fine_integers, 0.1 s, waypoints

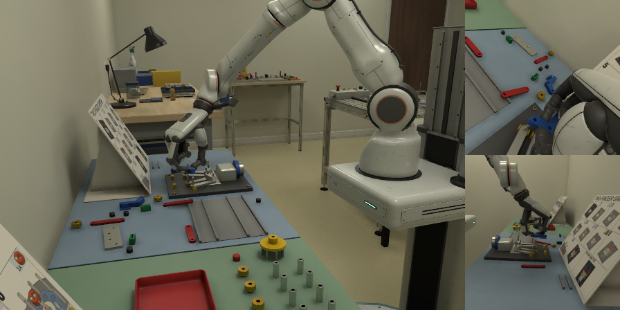R 557 -274 881, -3 9 -100, 95 31 0, 1, tips 24 51 154, 26 82 156, 9 64 89, -15 61 79, -31 60 73. Base. Camera 765 870 1264, -28 -92 -28, -96 29 -2
55686,-27418,88147,-17966,-24835,-849,105,2409,5076,15388,2554,8242,15633,935,6381,8867,-1472,6118,7946,-3139,5982,7257,0,0,0

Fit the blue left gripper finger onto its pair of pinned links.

55676,-27480,87995,-18052,-24846,-808,56,2651,6698,14640,2892,6722,14853,938,6384,8858,-1506,6169,7905,-3028,5879,7308,-16,104,0
